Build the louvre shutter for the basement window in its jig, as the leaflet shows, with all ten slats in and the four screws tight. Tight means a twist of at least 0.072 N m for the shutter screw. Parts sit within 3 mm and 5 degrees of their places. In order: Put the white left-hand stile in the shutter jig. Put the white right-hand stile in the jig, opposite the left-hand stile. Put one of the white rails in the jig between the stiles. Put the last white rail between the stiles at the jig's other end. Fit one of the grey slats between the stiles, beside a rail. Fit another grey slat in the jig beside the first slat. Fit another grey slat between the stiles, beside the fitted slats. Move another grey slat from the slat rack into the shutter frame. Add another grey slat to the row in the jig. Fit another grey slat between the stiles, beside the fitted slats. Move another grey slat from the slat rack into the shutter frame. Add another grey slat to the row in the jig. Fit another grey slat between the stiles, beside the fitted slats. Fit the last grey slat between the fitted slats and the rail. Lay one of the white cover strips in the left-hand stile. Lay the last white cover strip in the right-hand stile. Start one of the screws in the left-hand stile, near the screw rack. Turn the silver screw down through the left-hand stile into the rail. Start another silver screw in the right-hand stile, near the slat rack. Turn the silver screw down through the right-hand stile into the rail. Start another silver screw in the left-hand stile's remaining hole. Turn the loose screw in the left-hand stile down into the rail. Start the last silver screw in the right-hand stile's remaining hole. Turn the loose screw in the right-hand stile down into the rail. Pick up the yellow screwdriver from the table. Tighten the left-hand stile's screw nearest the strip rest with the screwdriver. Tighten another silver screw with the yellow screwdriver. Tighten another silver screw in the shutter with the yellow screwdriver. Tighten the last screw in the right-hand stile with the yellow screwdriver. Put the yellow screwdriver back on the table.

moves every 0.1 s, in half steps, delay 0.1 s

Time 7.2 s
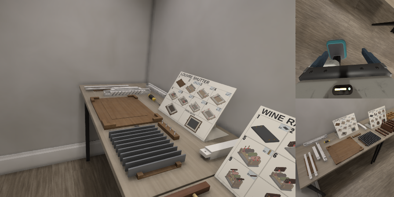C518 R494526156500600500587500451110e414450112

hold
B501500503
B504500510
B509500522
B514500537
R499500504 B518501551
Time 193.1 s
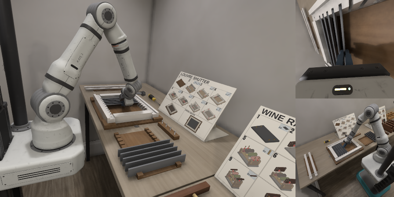C518 R469596515468571563532570437005e452474444

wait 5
R500500500500500500514
R500500500500500500511
hold
R500500500
hold
hold
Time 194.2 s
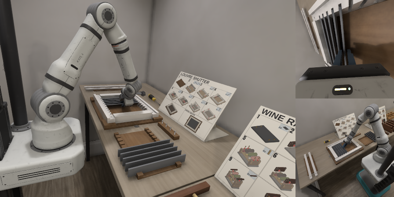C518 R469596515468571563532570437016e452474444

R504486491
R510474478
R519464458497500496500
R526466440493500495500
R531470423487500494500
R537478410482500493500
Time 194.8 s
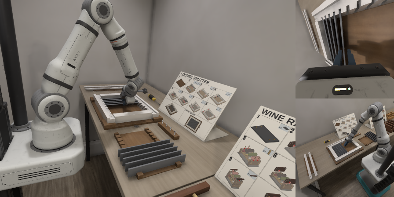C518 R472590507470573561534568435016e449470437

R537480404480500489500
R537480402480500489500
R535480402480500489500
R537484404480500491500
R538486406480500491500
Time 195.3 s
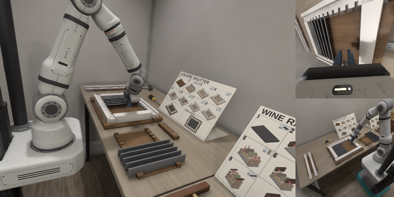C518 R481584482476584549538554425016e442464423

R538486406480500489500
R537490404480500489500
R535494402480500489500
R537500402480500489500
R537502400480500489500
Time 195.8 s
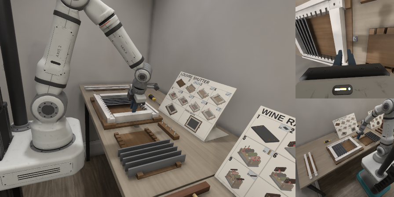C518 R490581457484592534542538418016e437462415

R539504400480500489500
R539506401480500489500
R541510401478500490500
R541512401478500492500
R541512401480500489500
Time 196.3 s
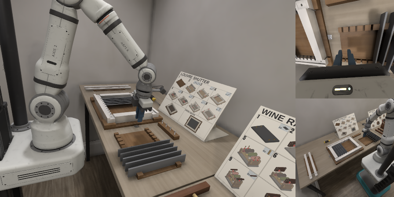C518 R499582432492598518544520413016e436461411

R537514404480500489500
R531522415482500491500
R528534432484500493500
R520550456489500496500
R511558480
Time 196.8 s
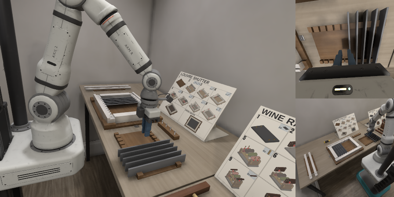C518 R507586410499600504545504411016e442463407

R503554493498500498500
R500540498
R498522500
hold
hold
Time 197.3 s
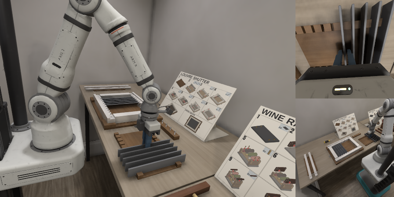C518 R509598406500600500545500411016e452466407

hold
R500500500500500500484
hold
hold
hold
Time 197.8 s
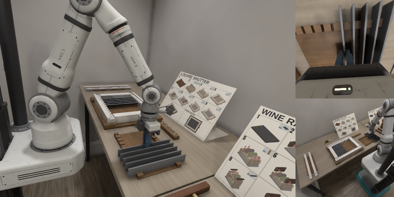C518 R509598406501600500545500411006e452466407

hold
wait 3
R500484500
R500466502
R499446504
R496438513502500502500
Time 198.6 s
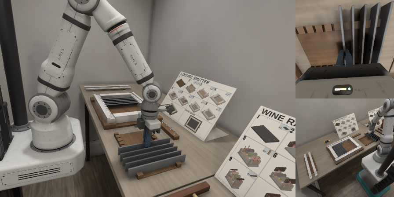C518 R509595406501600500545500411005e449465407

R486442537509500504500
R477456561514500508500
R470470581518500509500
R466480592522502510500
R465484598522502510500
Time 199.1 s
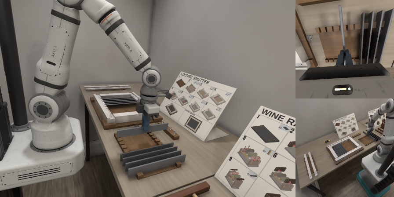C518 R505583418497600508545509411005e438462409

R463484598522500510500
R463484598522500510500
R464486596524500510500
R464490594524500510500
R464494594522502510500
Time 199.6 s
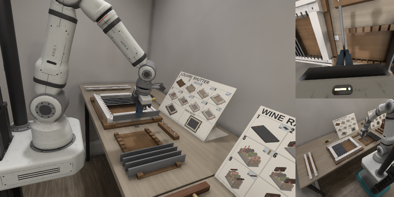C518 R496578443489596527543529414005e435461412

R463498596522502510500
R464500596522500510500
R464504596522500510500
R464508596522502510500
R464510596524502510500
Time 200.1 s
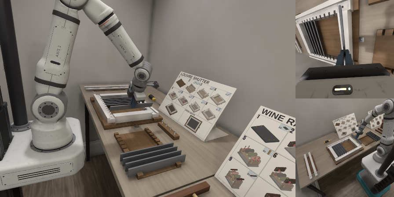C518 R487578468481588544539548421005e437462416

R464510594524500510500
R464510594522500510500
R464510592522502510500
R471516578518502509500
R478524559513500506500
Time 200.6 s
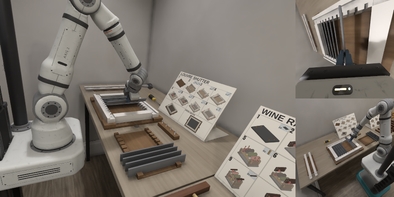C518 R478580492474576560534565432005e443465425

R486530537509500503500
R491530520
R497520507
hold
hold
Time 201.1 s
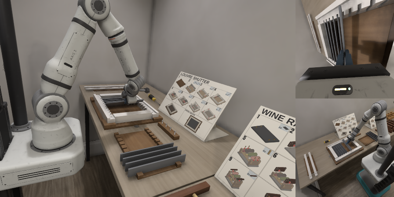C518 R475587502473571565532571437005e448468432

hold
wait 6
R498502502
R499504504
R499504504
R498504502
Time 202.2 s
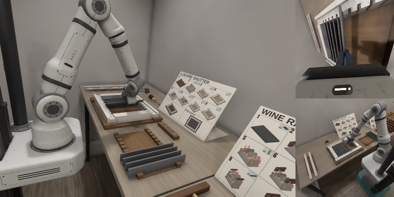C518 R475587502473571565532571437005e449468433

R498506502
R500506502498500502500
R500506500
R500504500
R498504502
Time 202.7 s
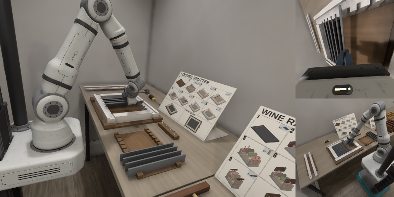C518 R475589502472571565531570436005e450469434

R499502504
R499502504
R498502502
hold
hold
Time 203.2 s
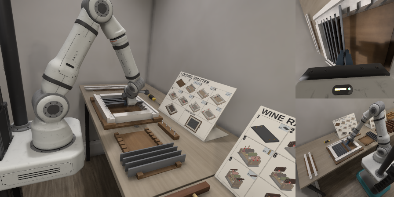C518 R475590503472571565531570436005e450470435

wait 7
R498500498502498498500
R496500499
hold
R498502500500498500500
R498504502
